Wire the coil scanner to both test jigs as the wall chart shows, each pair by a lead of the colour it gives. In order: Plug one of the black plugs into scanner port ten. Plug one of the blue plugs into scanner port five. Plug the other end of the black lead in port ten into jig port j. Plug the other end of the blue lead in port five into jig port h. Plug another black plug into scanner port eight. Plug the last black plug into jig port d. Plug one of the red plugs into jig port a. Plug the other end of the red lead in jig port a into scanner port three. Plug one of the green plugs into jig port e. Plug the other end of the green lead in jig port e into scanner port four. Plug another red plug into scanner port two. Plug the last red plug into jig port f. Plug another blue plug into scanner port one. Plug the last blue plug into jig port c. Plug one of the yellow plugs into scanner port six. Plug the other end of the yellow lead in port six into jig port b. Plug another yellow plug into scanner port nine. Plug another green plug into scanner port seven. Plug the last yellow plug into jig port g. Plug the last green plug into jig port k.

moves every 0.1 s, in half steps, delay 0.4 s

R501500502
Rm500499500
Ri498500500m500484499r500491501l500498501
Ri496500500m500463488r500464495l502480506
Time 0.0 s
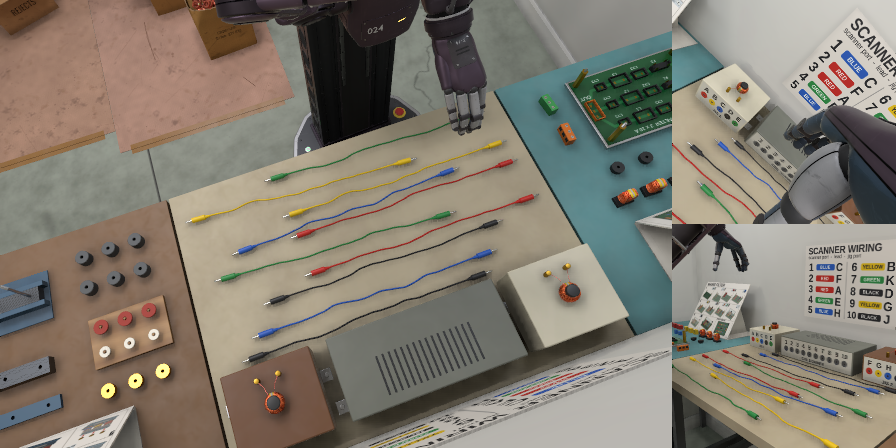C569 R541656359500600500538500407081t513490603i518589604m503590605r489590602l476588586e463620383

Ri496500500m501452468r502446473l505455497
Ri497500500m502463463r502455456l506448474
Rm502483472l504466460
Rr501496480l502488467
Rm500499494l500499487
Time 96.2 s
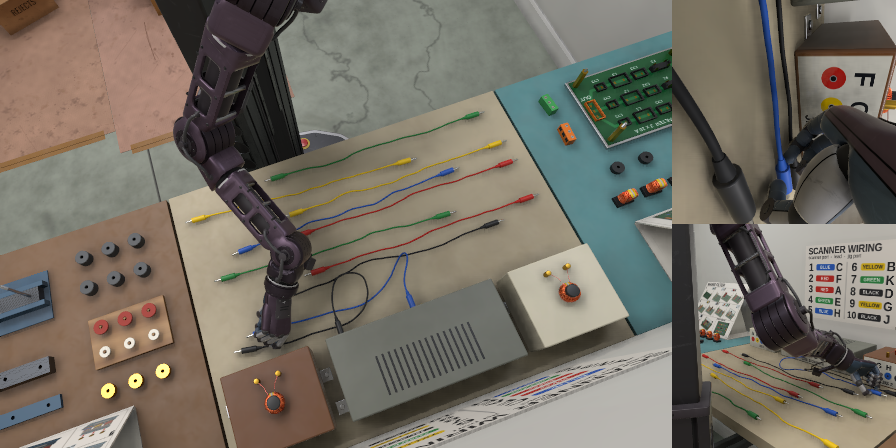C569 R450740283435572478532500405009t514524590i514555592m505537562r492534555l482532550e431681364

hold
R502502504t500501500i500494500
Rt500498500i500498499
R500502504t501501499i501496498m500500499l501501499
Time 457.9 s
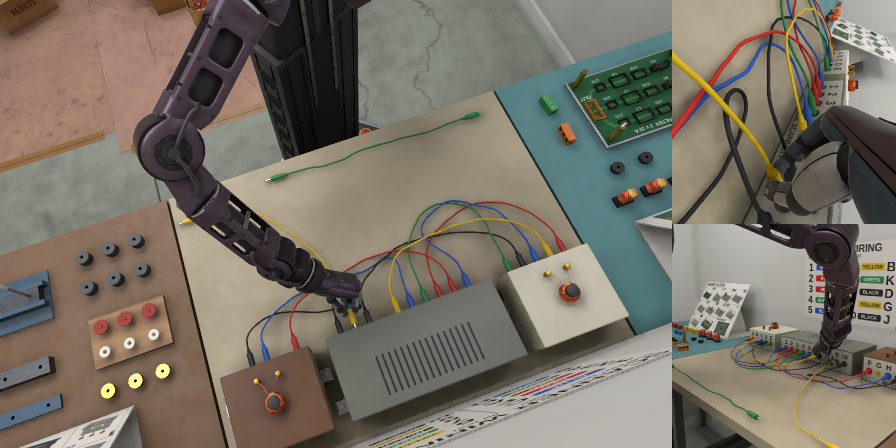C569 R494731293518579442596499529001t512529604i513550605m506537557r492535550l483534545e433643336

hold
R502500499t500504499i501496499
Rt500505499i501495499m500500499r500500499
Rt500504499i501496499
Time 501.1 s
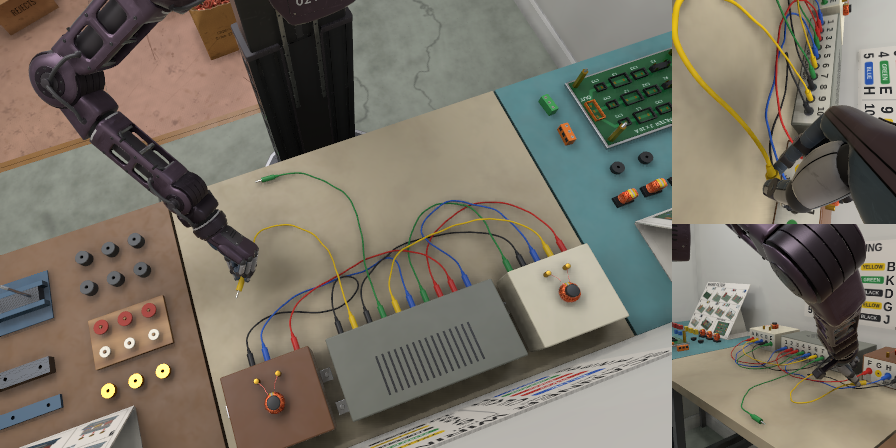C569 R443724308490579439599500483001t513529605i513548606m505538553r492536548l482535543e382652374

R527506463500472500500e545470426
R527516459500470500500t501508497i501492497r500500499
R528524456501470502500i501493497
R523524456501476502500t501505498i501495498m500499501r500500501l501499501
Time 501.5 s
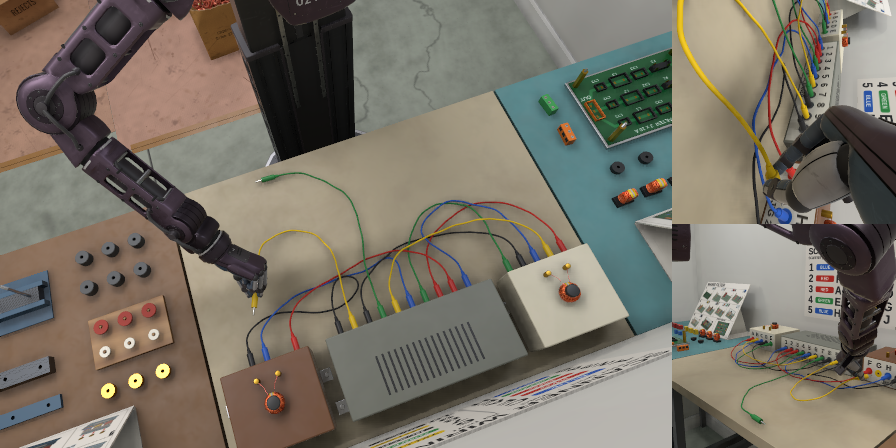C569 R449724300502579439600500503001t513530605i513548606m505538553r492536548l481535543e387644357

R520522462501482502500m500499502r500499502l501499502
R515516471500488500500m500499503r500499503l501499503
R513510476
R509504482
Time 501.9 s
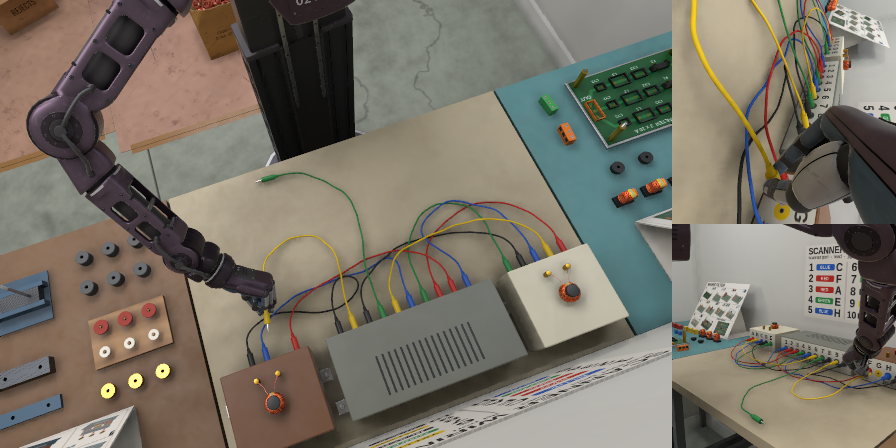C569 R454726292514579440598499522001t513530604i513548606m505538553r492536547l481535543e397641343

R507502488
hold
R502500499
hold
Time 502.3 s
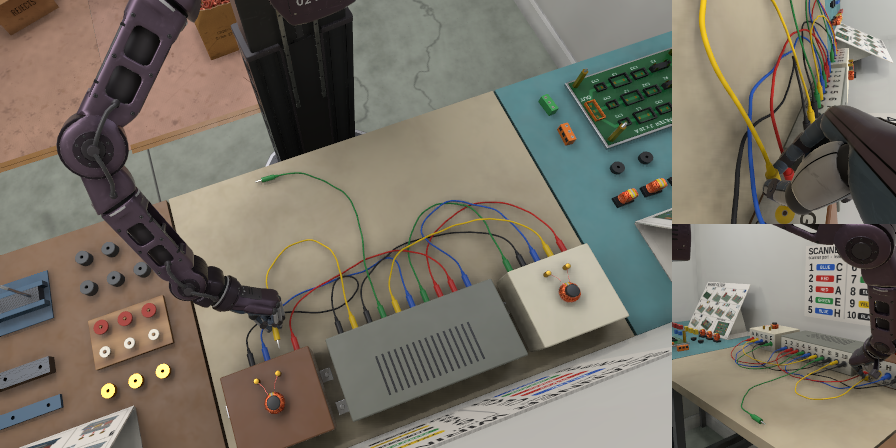C569 R457730285520579442595499531001t513529604i513549606m505537556r492535550l482534545e406643338

hold
hold
hold
hold
R500498504
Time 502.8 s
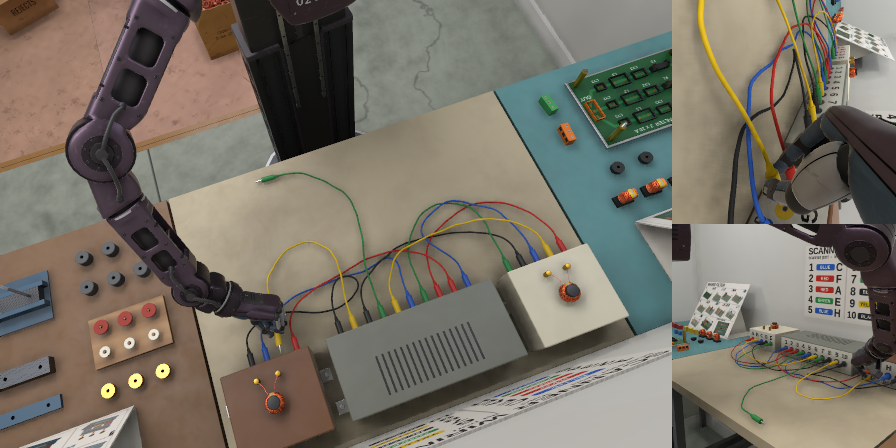C569 R458730283520579442595500531001t513529604i513549606m505537556r492535550l482534546e408644337

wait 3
R501500502500498500500
R502498499500494500500
R501498497500492500500
R503498496501490502500
R501498497501492502500
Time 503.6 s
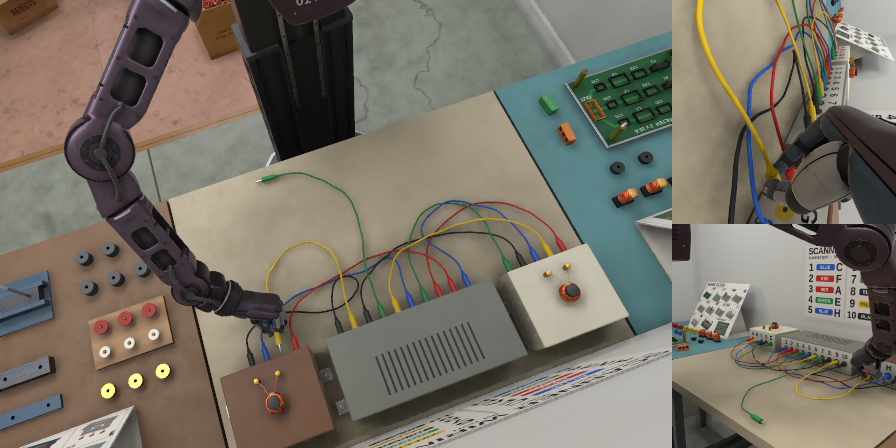C569 R458730284520579442595500531001t513529604i513549606m505537556r492535550l482534546e407644337

R503498496
R503498496500498500500
R503498496
R503498496
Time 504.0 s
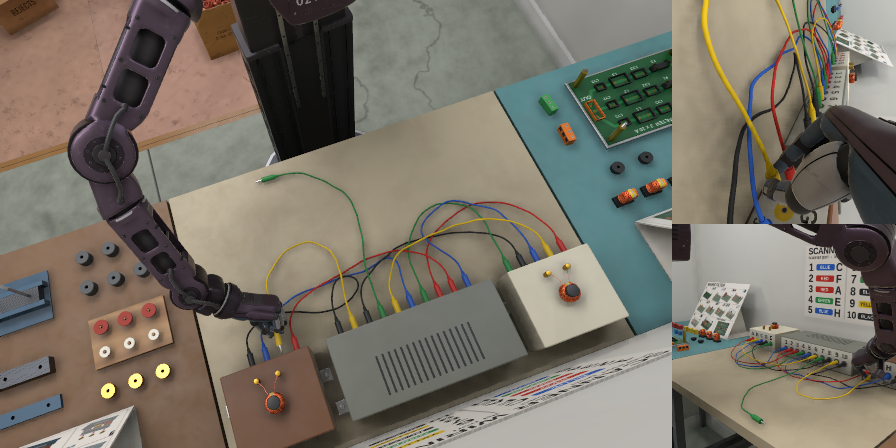C569 R458730283522579443593500536001t513529604i513549606m505537556r492535550l482534546e409644336

R503500496
R503500496
R503498496
R503498496
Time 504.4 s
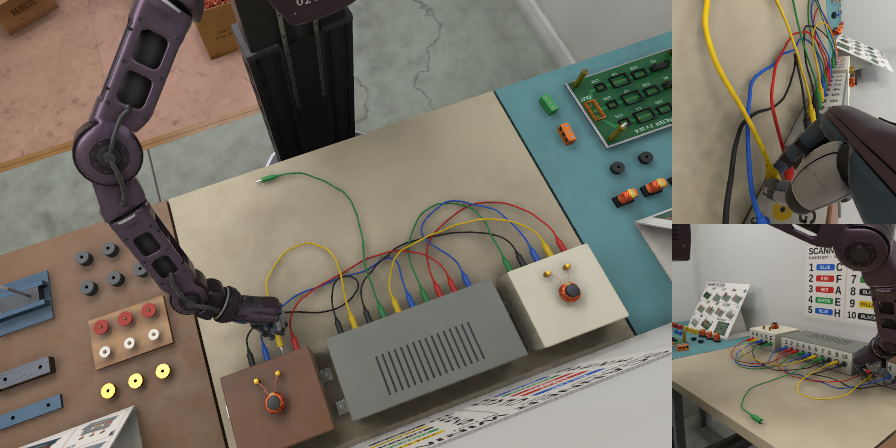C569 R458730282523579444593500538001t513529604i513549606m505537556r492535550l482534546e410644335

R503498496
R502498495
R505498496
R505498496t499505499m500500501
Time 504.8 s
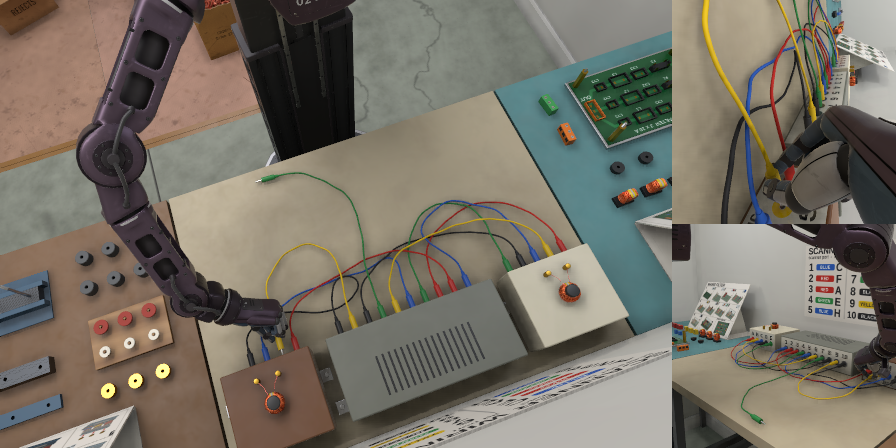C569 R458730281523579444593500538001t513529604i513549606m505537556r492535550l482534546e411645335

hold
hold
R501500502t499506498
Rt499507498i501494498m500500499
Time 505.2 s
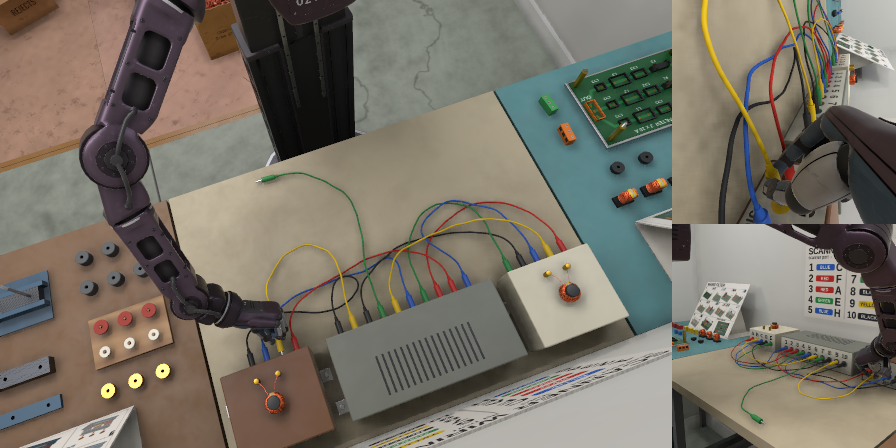C569 R459730280523579444593500538001t514529604i513549606m505537556r492535550l482534546e412645334

hold
hold
hold
hold
Rt499504499i500495499
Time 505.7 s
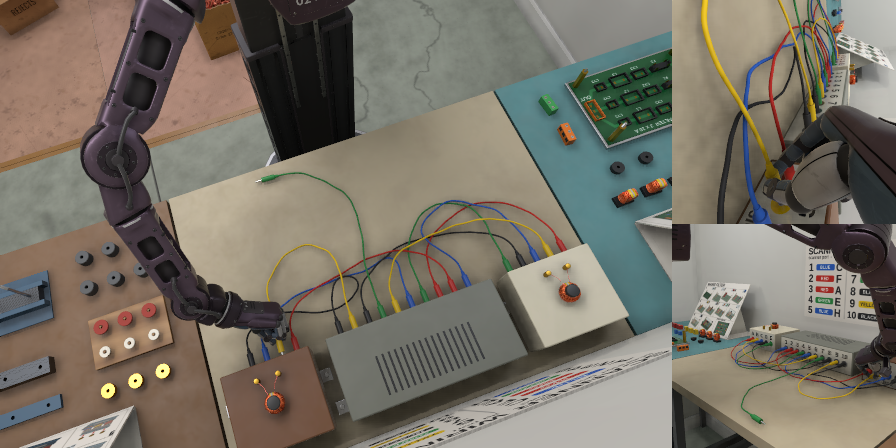C569 R459730280523579444593500538001t513530604i513549606m505537557r492535550l482534546e413645334

Rt500501500i500499500
Rt500499500i500501500
Rt500497500i500503500
Rt500497500
hold
Rt500499500i500502500m500500502r500500501l500500501
R501498502i500501499r500499502
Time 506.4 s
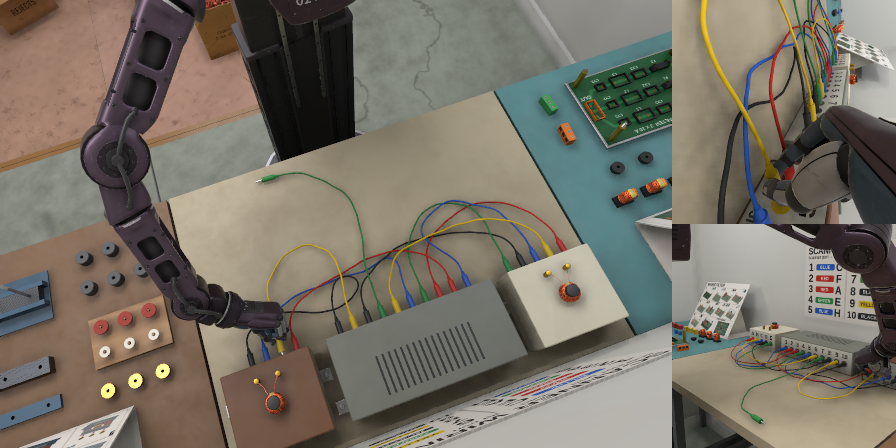C569 R459730280523579444593500538002t513529605i513550606m505537556r492535550l482534546e413645334

Rr500498503l500500502
Rt499500500m500500502
Rr500500502
R501500506498502501500m500500502r500501502l500499503
R498502510498506501500m500500502
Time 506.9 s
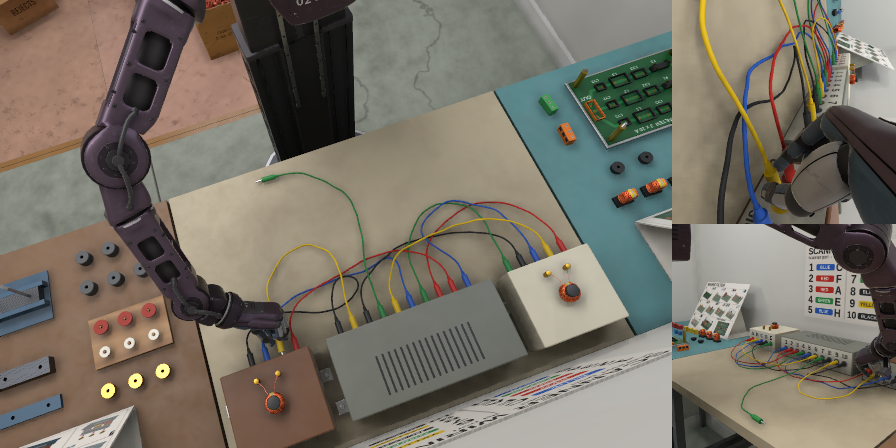C569 R459730280523579444593500538006t513526604i513552606m505537558r492535551l482534546e413645334

R497502512500508500500l500499502
R496502511499506498500m500500502r500500501
R496502511499506498500
R495502509500506500500
R499502507
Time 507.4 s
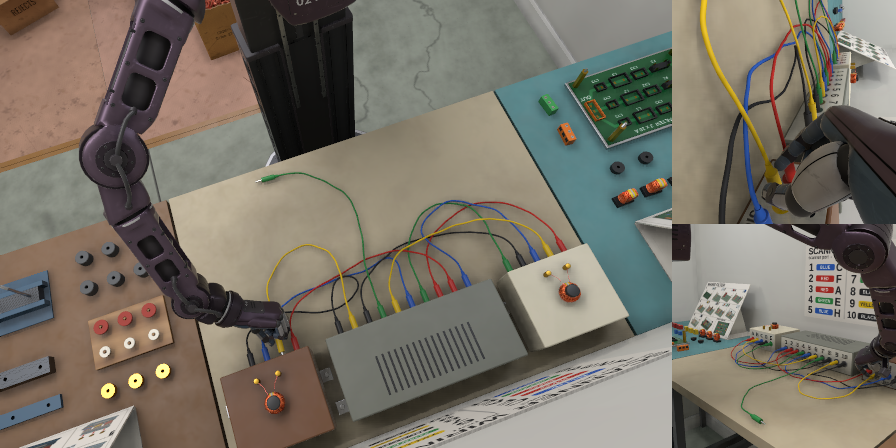C569 R459731280522579443593500536006t512526604i513553605m506537560r492534555l482533550e412645335

R500500504
hold
R501498502
Rt500501500
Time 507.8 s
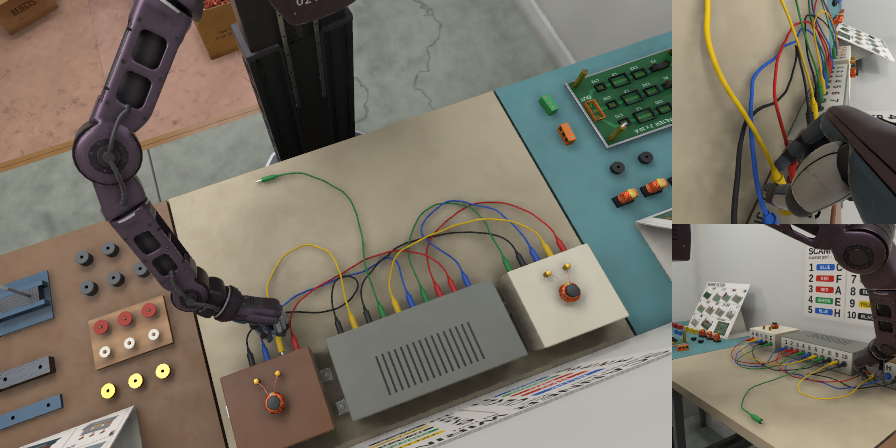C569 R457731282520579442595499532006t512526604i513553605m506537562r492534555l482533550e409645336

Rt500505500i500496500
hold
Rt500505500i500496500
R499498503t500505500i500496500
Rt500505500i500496500
Rt500501500i500499500
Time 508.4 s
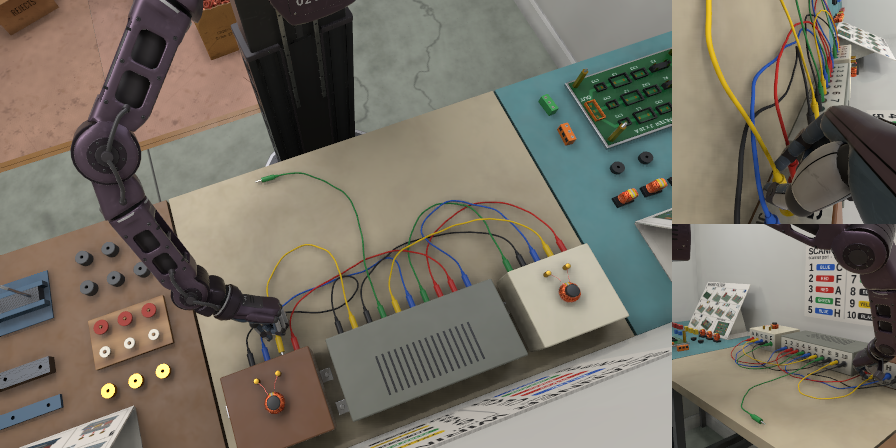C569 R457732282520579442595500532005t513527605i513552605m506537562r492534555l482533550e409645337

Rt501505498i501495498r500500499l500500499
Rt501509496i502490496m500500497r500500497l500500498
Rt501510496l501500498
R503500501t501511496i502489496l501500498
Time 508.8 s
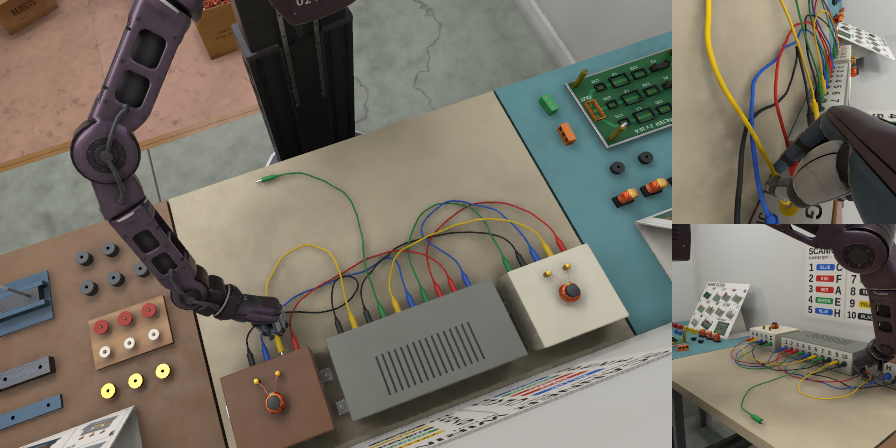C569 R457731282520579442595500532000t512532605i513549606m506537562r492534555l482533550e409645337

R504498498m500500497r500500498l501500498
R505496496r500500498
R506494493m500500497r500500498l500500498
R506496490
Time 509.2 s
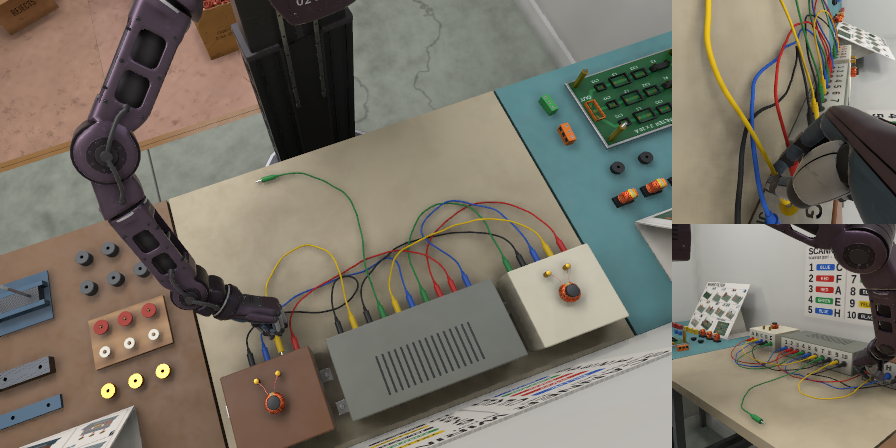C569 R457731282520579442595500532000t513533604i514548605m506537560r492534553l482533548e409645337

R507496488m500500498r500500498l500500498
R507498488
R506498488m500500498r500500498l500500498
R507498486
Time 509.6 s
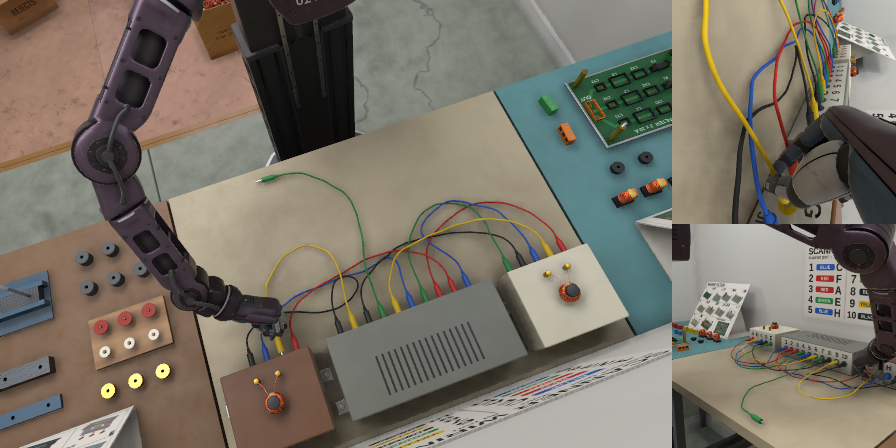C569 R457731282520579442595500532000t513533604i514547605m506537557r492534551l483533546e409645336

R508498483
R508498481m500501498r499501499l500501499
R508500481
R508500479497502499500
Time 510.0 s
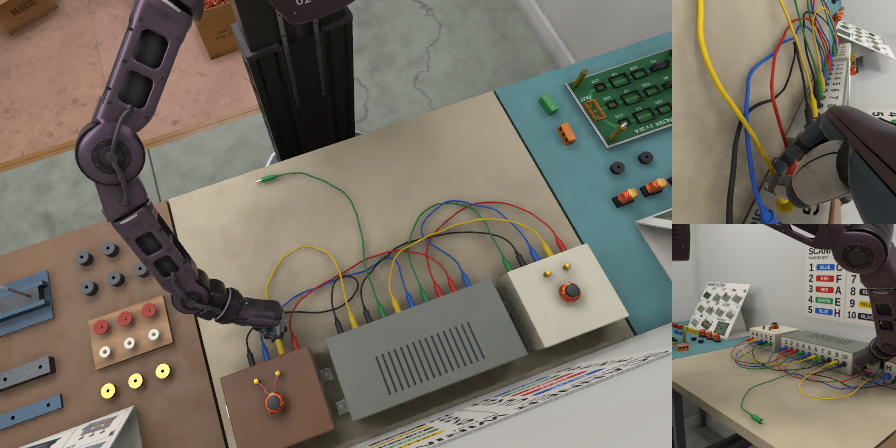C569 R458731280520579442595500532000t514533604i514547605m506537555r492534549l482533544e411645335

hold
Rr500501499l500501500
R507500486
hold
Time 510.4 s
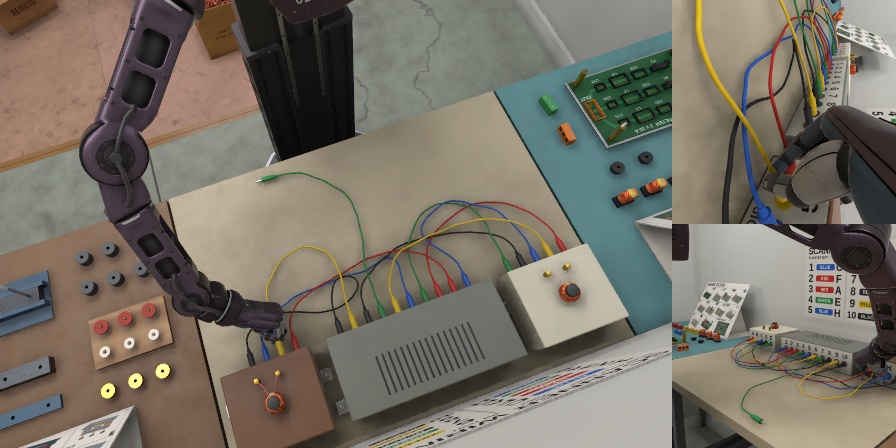C569 R458731280520579443595500532000t516533604i514547605m506538553r491534548l482534543e412646335

hold
R504500489
R505500491
R504500494
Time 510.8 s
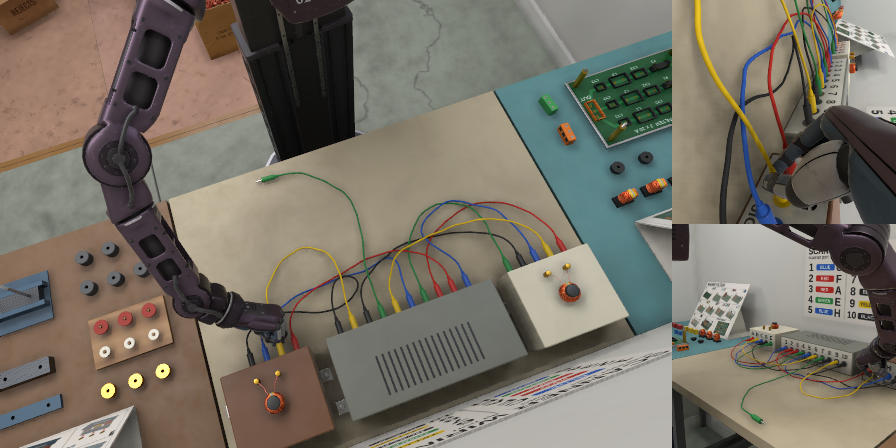C569 R459731279520579442595499532000t516533604i515547605m506538552r491535547l482535543e413646335

R503500496
R502500499
R500500500
hold
R502500499
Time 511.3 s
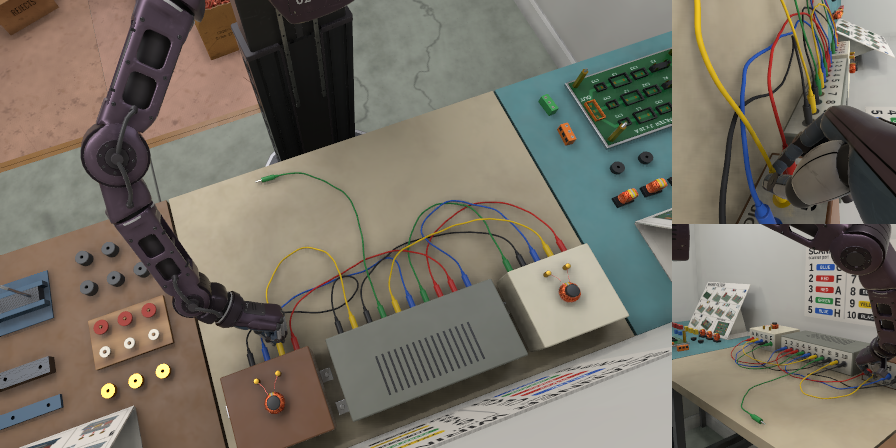C569 R459731279520579442595499532000t515533604i514547605m506538552r491535547l482535543e412646335

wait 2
R502498499
R501498502
hold
R500500504
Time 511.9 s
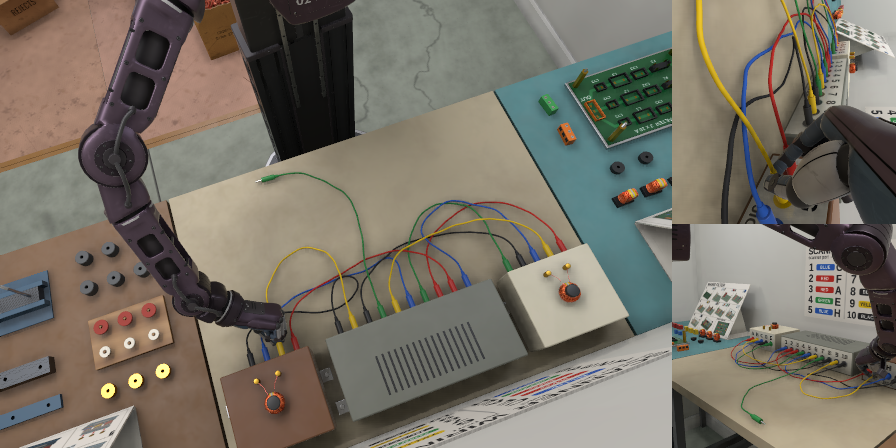C569 R458731279520579442595499532000t514533604i514547605m506538552r491535547l482535543e411646335

hold
R501500506
hold
R499498507
R500498504
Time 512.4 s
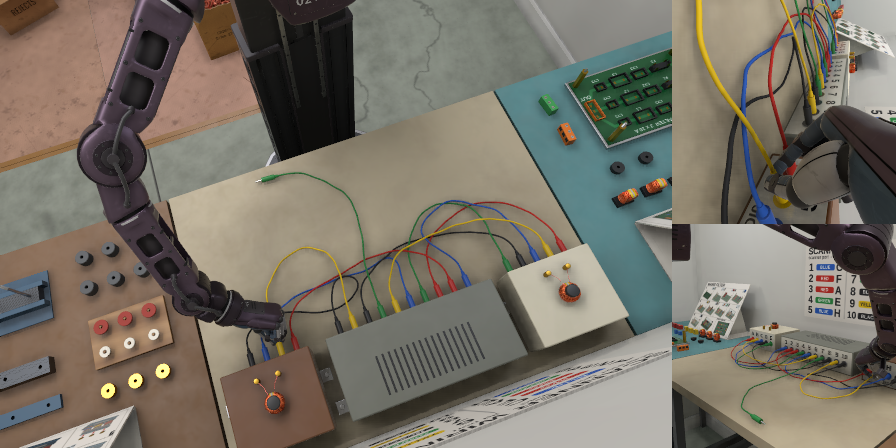C569 R458731279520579442595499531000t514533604i514547605m506538552r491535547l482535543e411646335

hold
hold
Rr500501500
Rt501508497i501491497m500499501
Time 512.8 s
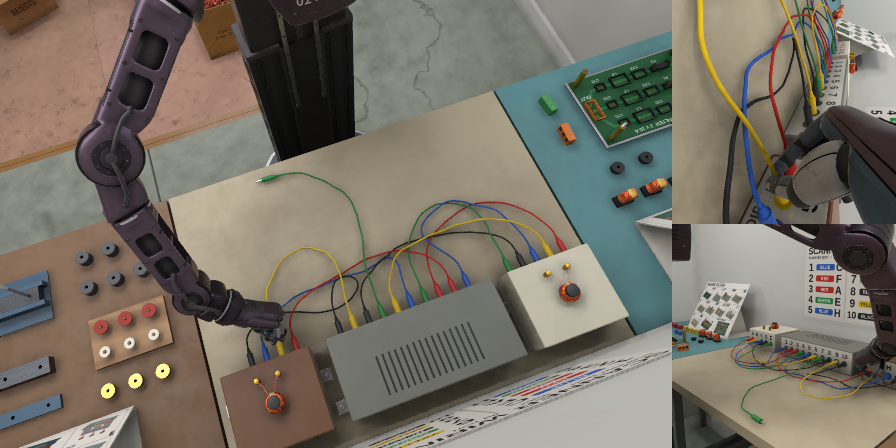C569 R458731280520579441595499531000t513533604i514547605m506538552r491535547l482535543e410646336

Rt500501499i500498499m500499504r500500501l500500501
Rt500494500i499504500m500500505r500499505l500499504
Rt500492500i499506500m500499506r500498508l501498506
Rt500492500i499506500m500500503
Rt500495500m500500502
Rt500498500i500501500m500500502l500500501
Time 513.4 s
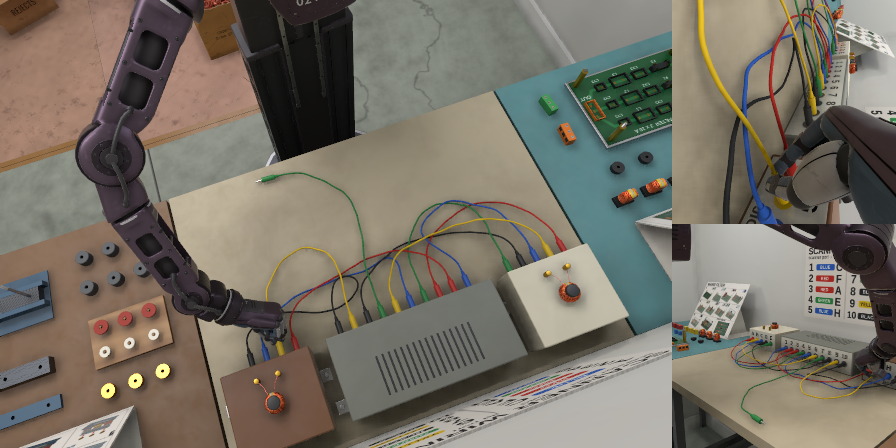C569 R458731280520579442595499531000t512532604i513548605m506537555r492536548l482535543e410646336

Rl500500501
hold
Rt500501500m499500502
hold
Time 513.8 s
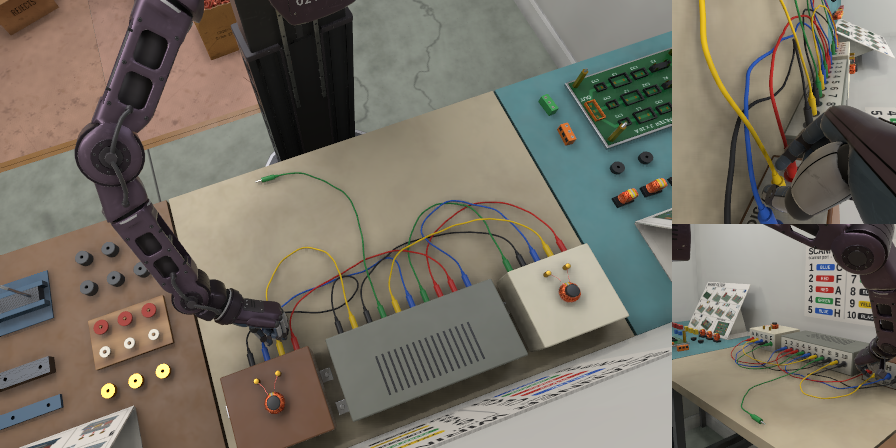C569 R458731280520579442595499531008t512524604i513554605m506537560r492534555l482533549e410645336

hold
R501490506m500500501
R499480512
R494468520
R493462532
R492458548500502500500
R494458562500508500500
R502470570502518499500
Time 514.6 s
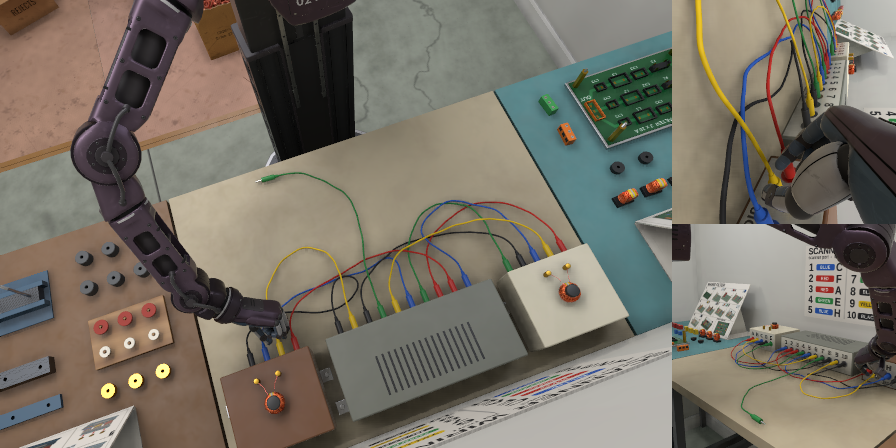C569 R458729281520579442595500531007t512525604i513554605m505537562r492534555l482533550e409644336

R509482571505526497500
R515492568508530498500
R516494567506532499500
R516496567506534499500
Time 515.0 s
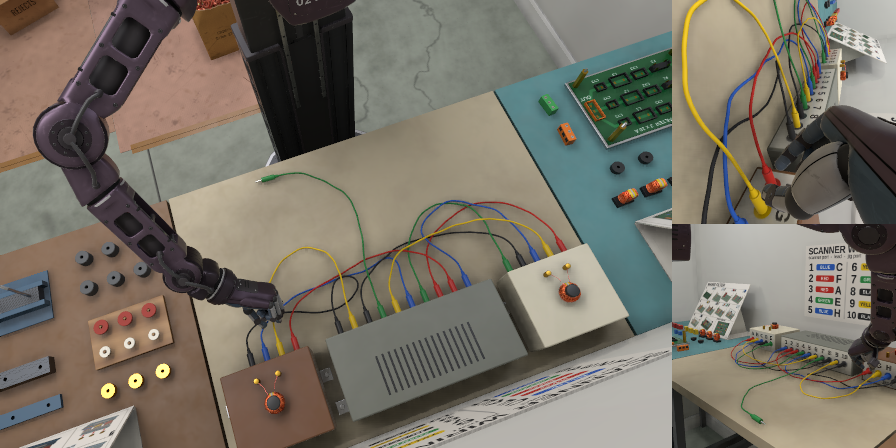C569 R456722289518579441596500529007t512525604i513554605m505537562r492534555l482533550e399637340

R514496567504534498500
R514494562504534498500
R515496564504534498500
R516496563504534498500e496532537
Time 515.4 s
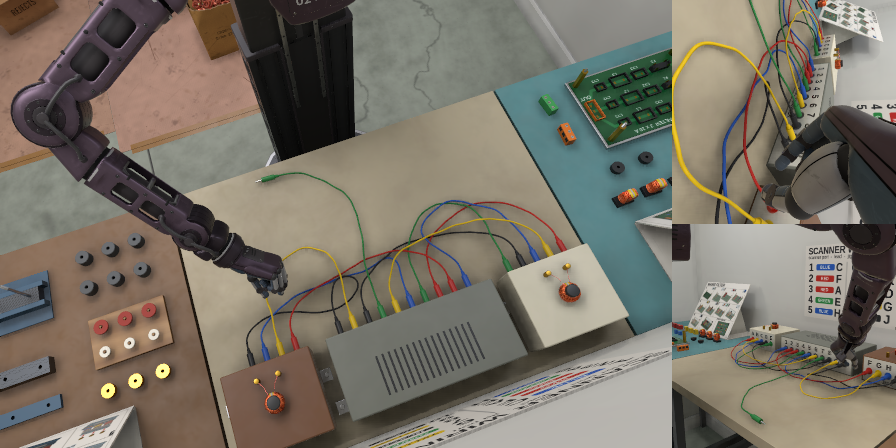C569 R458719302508581442599498511007t512525604i513554605m505537562r492534555l482533550e390640350

R517496565504534498500
R516498561504534498500
R512500563504534498500
R504506560503534501500
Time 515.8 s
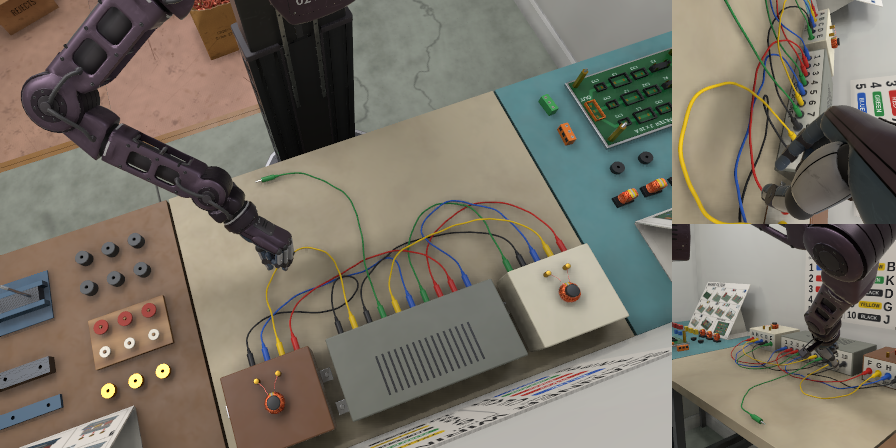C569 R460719314495583444599497488007t512525604i513554605m505537562r492534555l482533550e386648362

R499510558499534503500
R493514556498534505500
R491514555498534505500
R491514555498534505500
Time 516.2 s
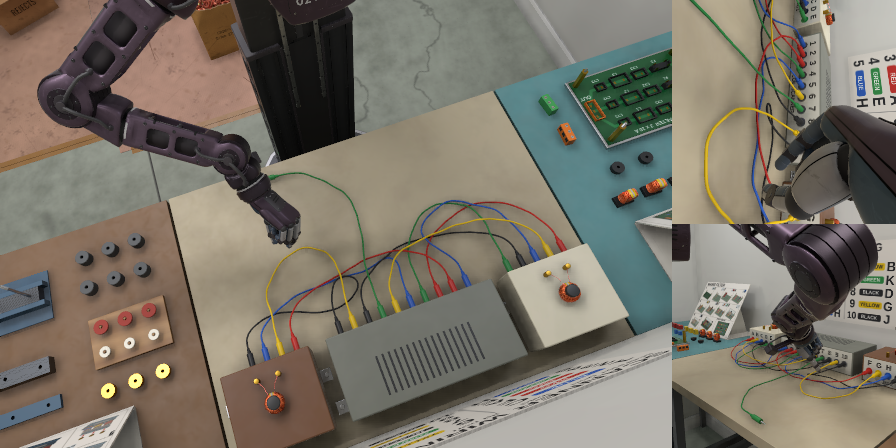C569 R463718326484584449594497466007t512525604i513554605m505537562r492534555l482533550e386655369

R493514554498532505500
R493512554498532505500e526540574
R493512554498534505500e530538587
R493512554497536504500e537536597
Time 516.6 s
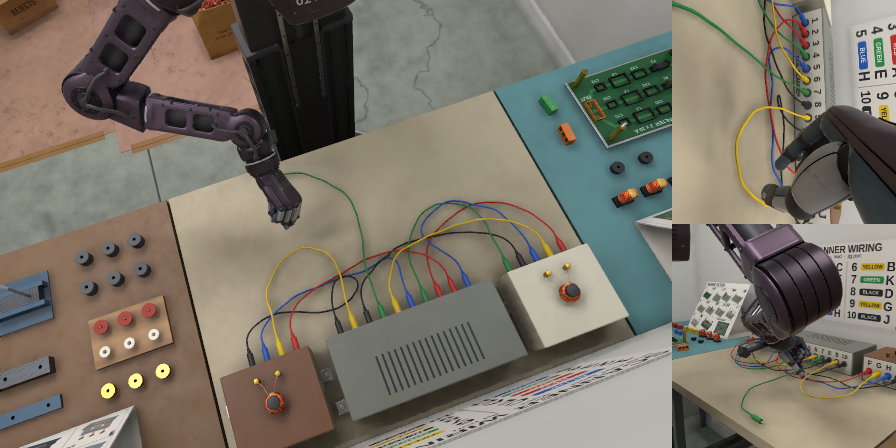C569 R461720337471584454584498445007t512525604i513554605m505537562r492534555l482533550e389664379

R493514554497534504500e541530600
R492514553498534505500e543524601
R490514553498534505500e548516601
R492514553498534505500e551510598
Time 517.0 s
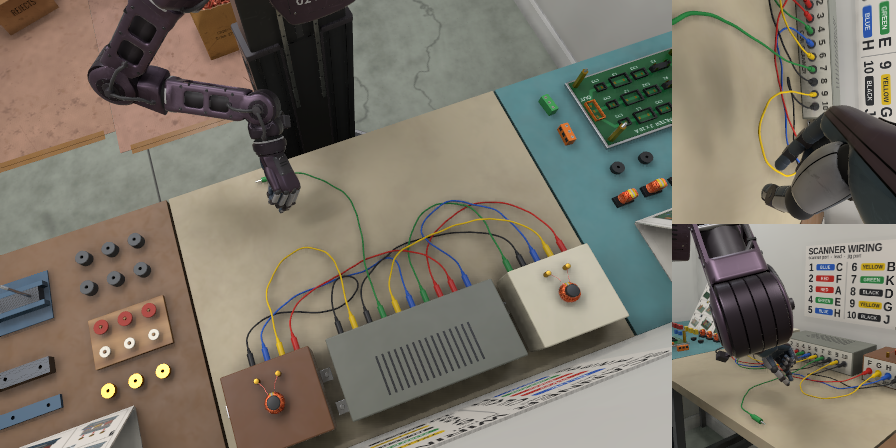C569 R458723348460582460570499428007t512525604i513554605m505537562r492534555l482533550e394672393

R491518551498532505500e552504592
R493526545498528505500e553500583
R493536537499524503500e550498569
R498542528500518500500e545496554
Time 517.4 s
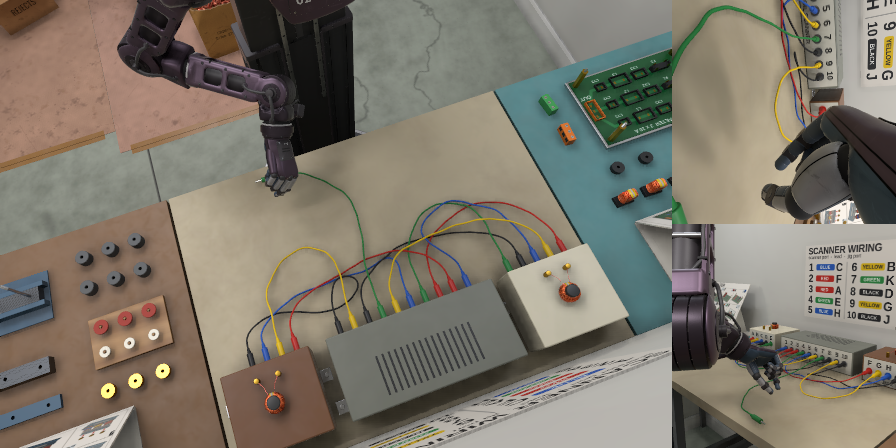C569 R456725358449581470551500414007t512525604i513554605m505537562r492534555l482533550e402677413

R500540518500512500500e539498541
R502532513
R502524508500504500500
hold
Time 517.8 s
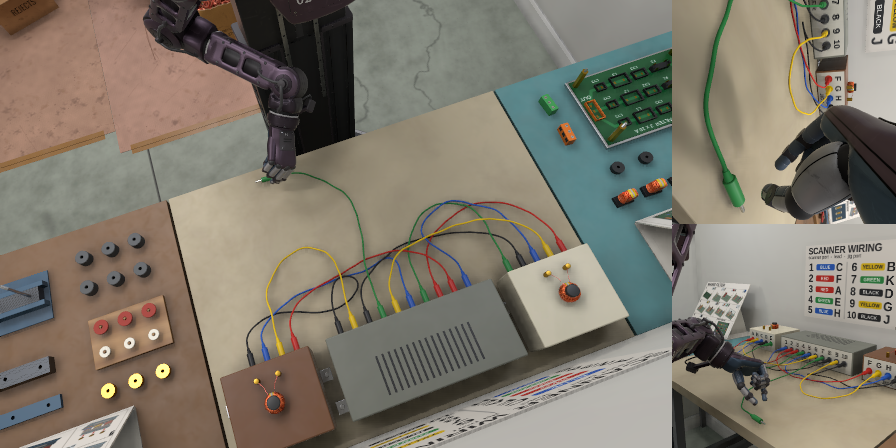C569 R454730367442579479534500406007t512525604i513554605m505537562r492534555l482533550e412677429

R502504499
hold
hold
hold
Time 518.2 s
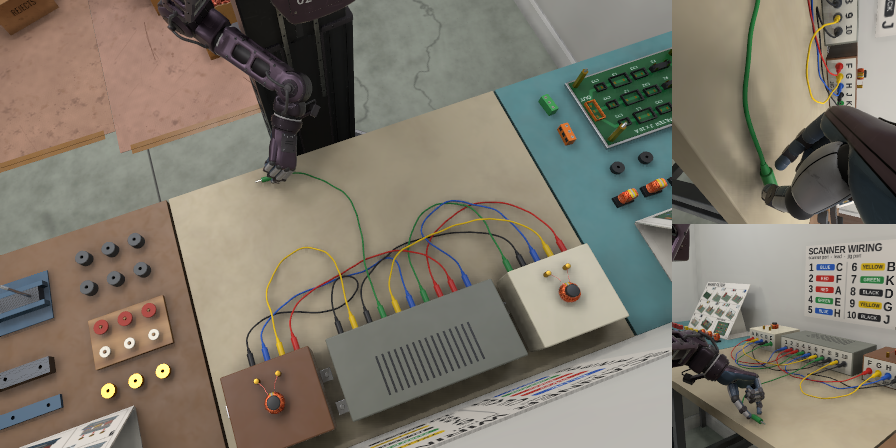C569 R453737371441579483528500404007t512525604i513554605m505537562r492534555l482533550e417677434

hold
R503500496
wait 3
R504502498
R504504498
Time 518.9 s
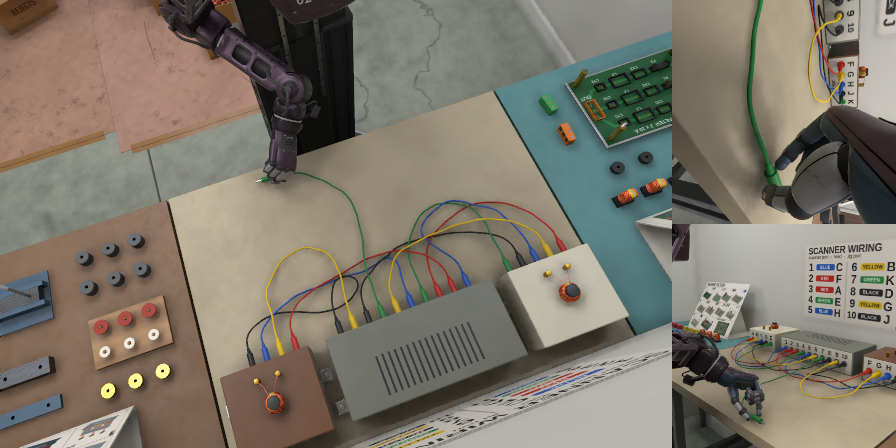C569 R453737370442579483527500404007t512525604i513554605m505537562r492534555l482533550e418677434

R504506498
R502504499
hold
R503502501
hold
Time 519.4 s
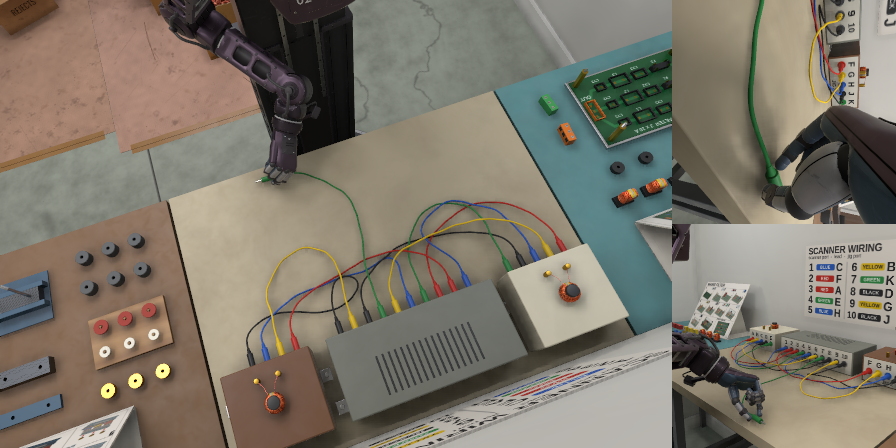C569 R453738370441579483528500404007t512525604i513554605m505537562r492534555l482533550e418677434

hold
R502502499t500504500i500495500
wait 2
Rt500503500i501493499
Rt500503500i501493499
R501502502t500503500i501492499
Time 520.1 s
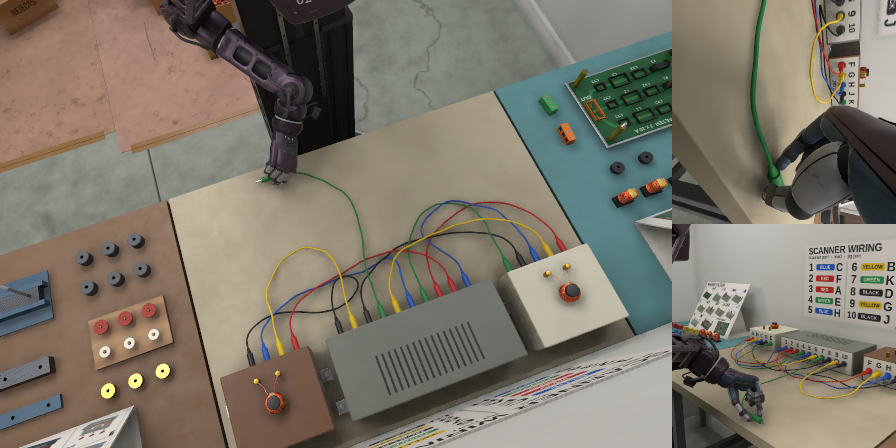C569 R453738370441579483528500404007t512526604i513554605m505537562r492534555l482533550e418677434

Rt501501500i501495499
Rt501505498i502491497m500500498r500500499l500500499
Rt501508497i502488496m500500497r500500497l500500498
Ri502489496
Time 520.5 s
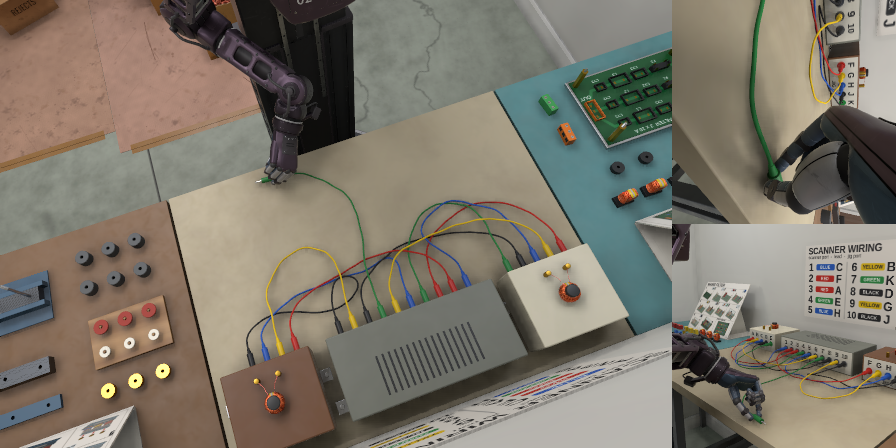C569 R454738370442579483528499404002t512529604i513552606m505537563r492534555l482533550e418677434

Rt501509497i502488496m500500497l501500498
R502498499500500500500m500500497r500500498l501500498
R502494499r500500498
R502486499501498502500t500507498i501491497m500500497r500500498l500500498
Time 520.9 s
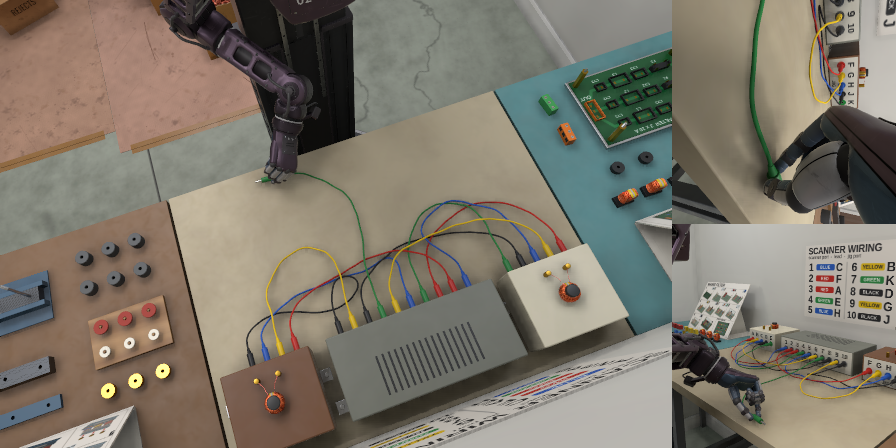C569 R453738370442579483528499404001t513530604i513550606m505537561r492534554l482533549e418677434

R502476495501494502500t500505499i501494498r500500498l500500498
R502466490501488502500t500504499r500501499l500501499e486488509
R498460481500478500500t501506499e476482511
R495458476500472500500i501495499m500500501
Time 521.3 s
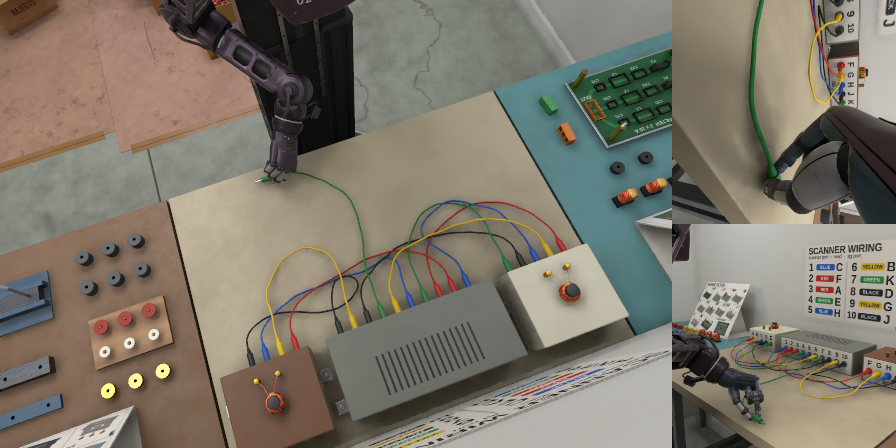C569 R453737370442579483528499404001t513530604i513549606m505537558r492534551l483533547e418677434

R492460469500468500500
R491464462500468500500
R489472454500468500500
R487478449500468500500
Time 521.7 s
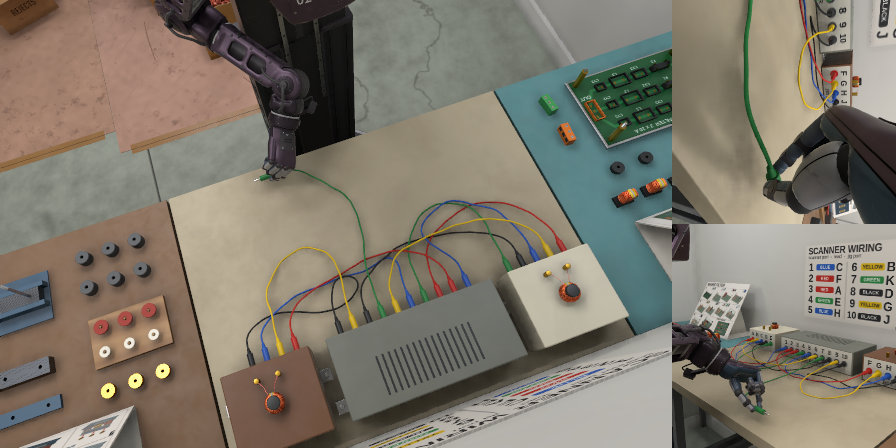C569 R453732368443579479535500406002t512529605i513549606m505537556r492534550l482534545e415675435

R484482443500468500500
R483484440500468500500
R483486440500468500500
R483488441500468500500
